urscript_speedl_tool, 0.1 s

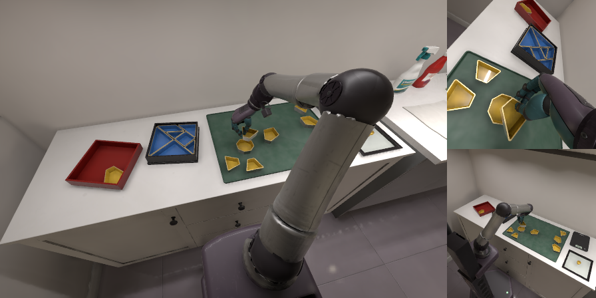R 83 551 543, 15 99 0, -99 15 0, 0, tips 15 39 124, 24 52 125, 5 52 125, -10 43 56, -22 41 51. Base. Camera 651, 0 77 63, 100 0 0

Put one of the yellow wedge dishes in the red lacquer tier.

speedl(in_tool([0.099, 0.268, -0.044, 0.03, 0.09, 0.73]), a=5)
rq_move(255)
set_thumb([0.000, 0.000, 0.000])
set_index([0.000, 0.000, 0.000])
set_middle([0.000, 0.000, 0.000])
set_ring([0.000, 0.000, 0.000])
set_little([0.000, 0.000, 0.000])
set_base([0.000, 0.000, 0.00])
